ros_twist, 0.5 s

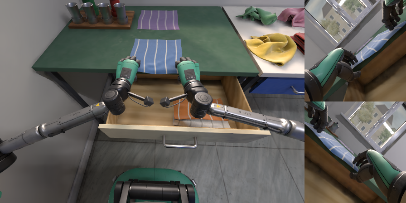R 582 -96 778, 70 0 -72, 71 17 69, 30, tips 14 24 124, 21 70 126, 4 70 125, -13 70 122, -28 72 110. L 585 94 777, 70 0 -72, -70 18 -69, 31, tips 15 -24 124, 21 -70 125, 4 -70 125, -12 -70 122, -28 -72 110. Base. Camera 198 3 1151, 52 3 -85, 4 -100 -1

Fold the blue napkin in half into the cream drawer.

right_twist: {linear: {x: 0.003, y: -0.001, z: -0.002}, angular: {x: 0.00, y: 0.00, z: 0.00}}
right_gripper: {position: 0.030}
right_thumb: {thumb_x: 0.000, thumb_y: 0.000, thumb_z: 0.000}
right_index: {index_x: 0.000, index_y: 0.000, index_z: 0.000}
right_middle: {middle_x: 0.000, middle_y: 0.000, middle_z: 0.000}
right_ring: {ring_x: 0.000, ring_y: 0.000, ring_z: 0.000}
right_little: {little_x: 0.000, little_y: 0.000, little_z: 0.000}
left_twist: {linear: {x: 0.004, y: 0.000, z: -0.002}, angular: {x: 0.00, y: -0.01, z: 0.00}}
left_gripper: {position: 0.031}
left_thumb: {thumb_x: 0.000, thumb_y: 0.000, thumb_z: 0.000}
left_index: {index_x: -0.002, index_y: 0.000, index_z: 0.002}
left_middle: {middle_x: 0.000, middle_y: 0.000, middle_z: 0.000}
left_ring: {ring_x: 0.000, ring_y: 0.000, ring_z: 0.000}
left_little: {little_x: 0.000, little_y: 0.000, little_z: 0.000}
cmd_vel: {linear: {x: 0.000, y: 0.000}, angular: {z: 0.000}}
